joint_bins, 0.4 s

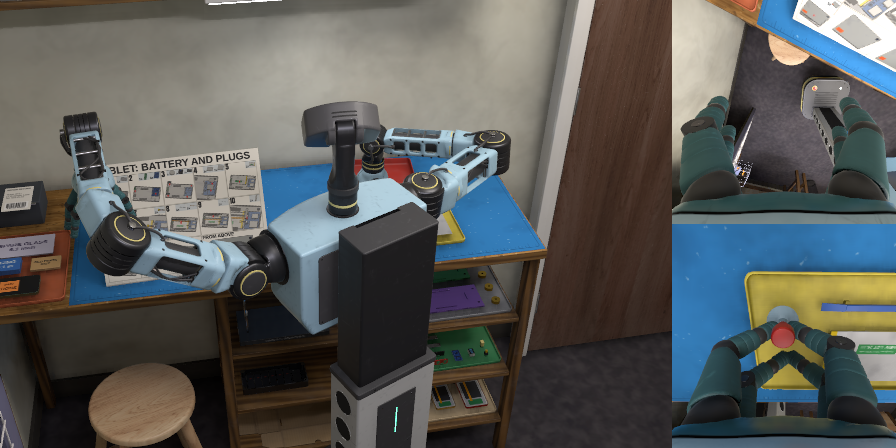R joints 96 84 -100 126 -92 86 -26, 374 -324 903, 0 0 -100, -38 -92 0, 5, tips 19 -12 130, 19 10 130, -19 10 128, -19 0 128. L joints 0 121 20 96 124 -103 106, 387 409 1158, 0 0 -100, 0 -100 0, 112, tips 19 66 131, 19 -66 131, -19 -66 131, -19 66 131. Torso joints 657. Base. Camera -1129 838 2227, 66 -46 -59, -57 -82 1

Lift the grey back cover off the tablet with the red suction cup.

146 96 124 102 142 135 132 0 128 128 128 128 128 128 128 128 128 128 128 128 128 128 128 128 128 128 128 255 128 128 128 128 128 128 128 128 128 128 128 128 129 128 128 128
